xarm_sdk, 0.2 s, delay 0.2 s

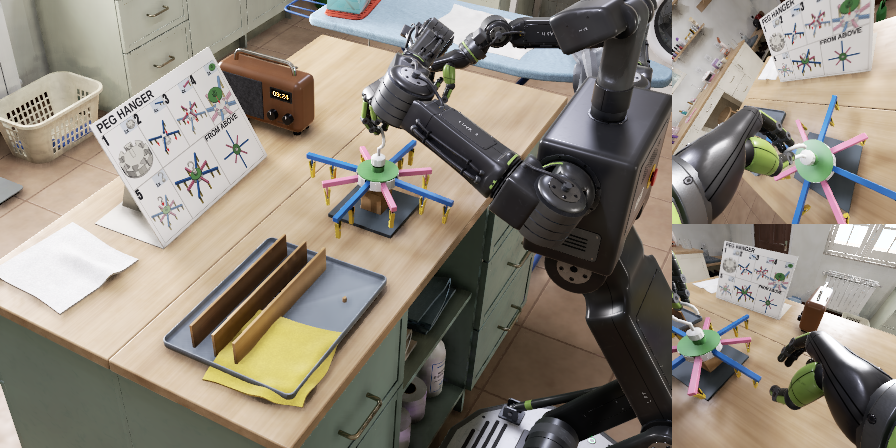R 482 -277 171, 0 50 -86, 98 15 9, 38, tips 15 20 124, 24 73 125, 7 74 125, -9 40 66, -21 39 60. L 491 -44 221, 0 1 -100, -68 -73 -1, 3, tips 16 -36 124, 24 -55 126, 6 -54 125, -10 -40 59, -21 -39 54. Base. Camera -228 1393 1162, 40 -69 -60, -87 -50 0
right.set_servo_cartesian([481.7, -276.9, 171.3, 173.9, -29.8, 101.6])
right.set_gripper_position(340)
right.move_thumb(14.8, 20.0, 124.1)
right.move_index(23.6, 73.3, 125.0)
right.move_middle(6.7, 73.5, 125.3)
right.move_ring(-9.5, 40.4, 66.2)
right.move_little(-21.1, 38.7, 59.8)
left.set_servo_cartesian([490.9, -44.0, 220.9, -179.7, 0.2, -42.9])
left.set_gripper_position(29)
left.move_thumb(15.5, -36.0, 124.1)
left.move_index(24.1, -54.8, 125.9)
left.move_middle(6.1, -53.8, 125.0)
left.move_ring(-9.5, -39.8, 59.4)
left.move_little(-20.8, -39.3, 53.8)
base.move(0.0, 0.0, 0.0)

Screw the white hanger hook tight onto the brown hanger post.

right.set_servo_cartesian([481.6, -276.8, 171.4, 173.9, -29.7, 101.6])
right.set_gripper_position(345)
right.move_thumb(14.5, 20.0, 123.8)
right.move_index(23.6, 73.4, 125.0)
right.move_middle(6.6, 73.7, 125.3)
right.move_ring(-9.5, 40.5, 66.3)
right.move_little(-20.7, 38.9, 59.1)
left.set_servo_cartesian([491.7, -44.8, 219.9, -179.6, 0.3, -57.3])
left.set_gripper_position(0)
left.move_thumb(16.2, -44.0, 121.7)
left.move_index(23.0, -49.4, 123.5)
left.move_middle(5.8, -49.9, 123.3)
left.move_ring(-9.6, -41.0, 57.2)
left.move_little(-21.0, -40.6, 51.7)
base.move(0.0, 0.1, 0.0)
